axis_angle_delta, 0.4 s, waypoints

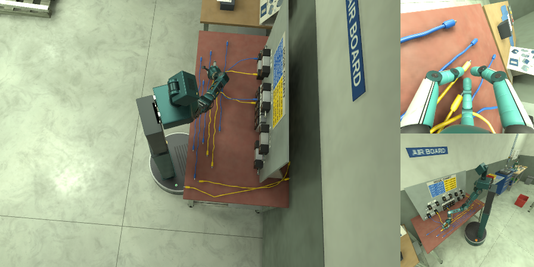R 422 482 34, 30 78 -55, 91 -5 42, 16, tips 0 -16 152, 14 8 153, -14 8 153. Base. Camera -69 -609 2122, 11 28 -95, 96 -28 3

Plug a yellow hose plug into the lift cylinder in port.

position: 0.4 1.0 -1.3; rotation: 0.13 0.04 0.99 0.4; gripper: 1.6; thumb: 0.0 -0.1 0.0; index: 0.0 0.0 0.0; middle: 0.0 0.0 0.0
